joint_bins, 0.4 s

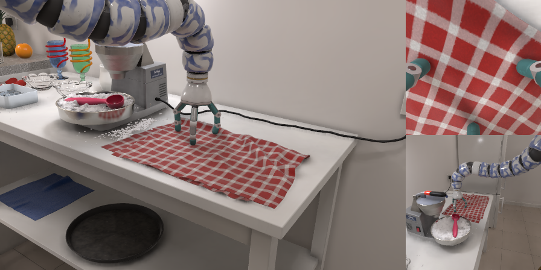R joints -16 8 22 17 40 -32 92, 710 -315 16, 0 1 -100, -2 -100 -1, 110, tips 0 -63 146, 54 32 146, -55 32 146. Torso joints 825. Camera -137 -893 406, 78 51 -36, 56 -83 3

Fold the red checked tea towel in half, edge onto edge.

126 129 128 126 125 129 128 198 128 128 128 128 129 129 128 128 128 128
